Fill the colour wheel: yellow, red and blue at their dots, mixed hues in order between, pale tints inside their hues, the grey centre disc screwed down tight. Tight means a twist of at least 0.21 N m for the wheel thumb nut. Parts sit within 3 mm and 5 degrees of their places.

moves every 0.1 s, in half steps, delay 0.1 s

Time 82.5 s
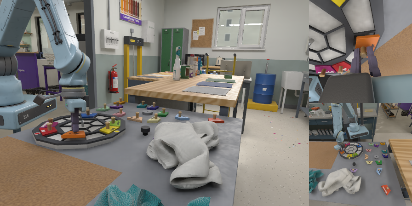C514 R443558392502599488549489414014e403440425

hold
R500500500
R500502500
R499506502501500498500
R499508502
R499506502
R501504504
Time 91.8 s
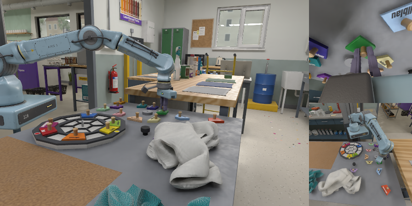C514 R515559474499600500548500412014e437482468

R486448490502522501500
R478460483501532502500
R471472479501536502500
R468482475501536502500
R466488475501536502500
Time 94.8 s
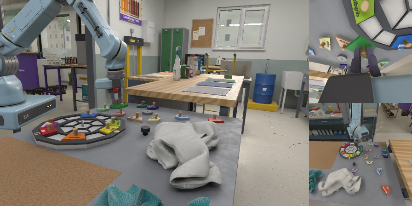C514 R467547438508599509401509492014e411439460

R481532486502524501500
R495534496502514501500
R500530500500506500500
R498522499
R498510499
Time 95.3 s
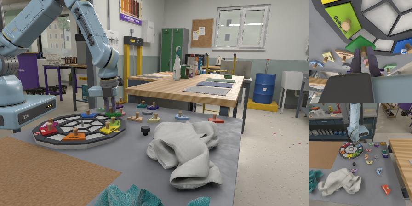C514 R464555435510599508401509508014e414442458

R500504500
hold
hold
R499502498
R497504497498500501500
R499506498
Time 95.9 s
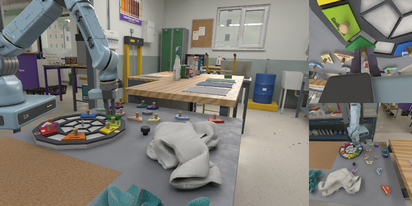C514 R463556435510599508401509508014e414443458

R500506500
R501504498
hold
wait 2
R499502502
R499504504
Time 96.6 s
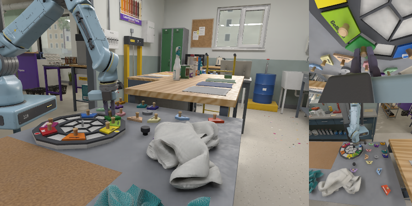C514 R463558435509599507401509508014e415443458

R499506502
R498506499
hold
R496500499
R497500497498500499500
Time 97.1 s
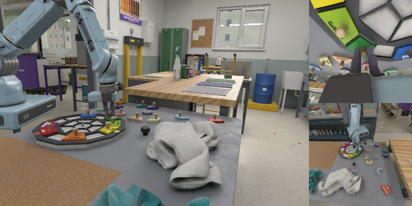C514 R463559435509599507401509508014e415444458

R497500497498500501500
R498502499496500505500
R499502502493500508500
R501502502493500508500
R502504501493500508500
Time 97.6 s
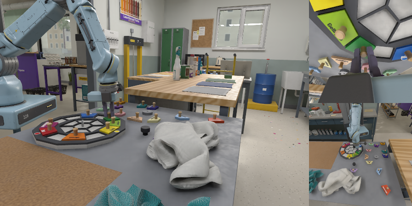C514 R462559435505600503400505507014e417445462

R500506500493500508500
R501504502496500507500
hold
hold
R500500500500500500514
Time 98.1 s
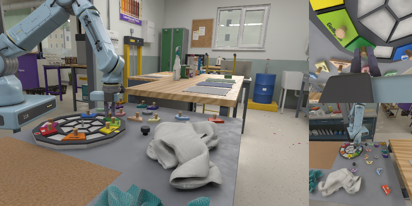C514 R463560435500600500400500507014e418447466

R500500500500500500511
hold
hold
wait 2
R502498501
hold
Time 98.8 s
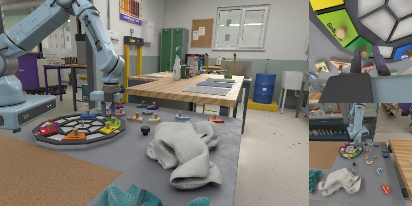C514 R463560435500600500400500507025e418447466

hold
hold
R498482499
R498464501
R497456518500498500500
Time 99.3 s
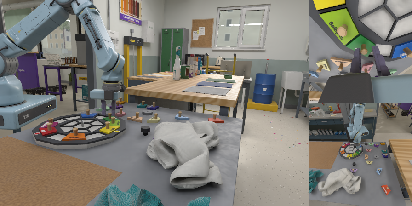C514 R463556435500600500400500507025e416445466

R498460539500496500500
R499468565500494500500
R498478581500494500500
R500486594500494500500
R497492604500492500500
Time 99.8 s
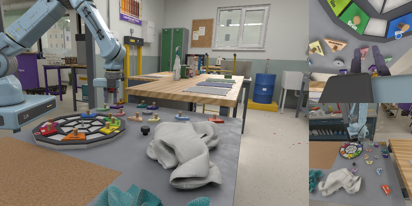C514 R462548453500600500400500502025e409440478

R498496608500492500500
R501496607500492500500
R501498607500492500500
R497498606500492500504
R496500603500492500500
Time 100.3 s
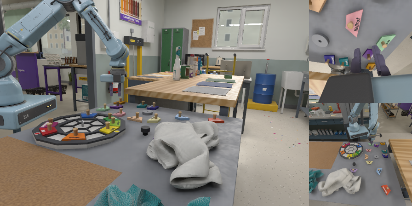C514 R462547482500600499400500495028e403440494

R494504601500492500500
R494508596500492500497
R495508592502492501500
R495508586502494501500
R495510578500494500500
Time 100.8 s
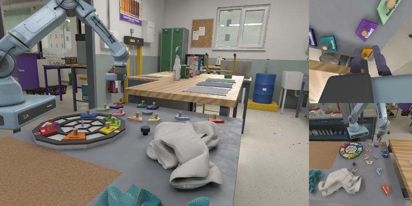C514 R460548506500600500401500488026e400442504

R493516569500494500500
R495520557500496500500
R497522543500498500504
R497524530500496500500
R500526515
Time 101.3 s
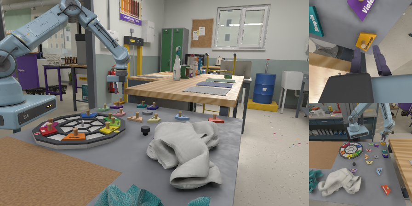C514 R459554523500600499401500484026e399449515

R501522504
R500512500501500498504
R498504499501500498497
hold
hold
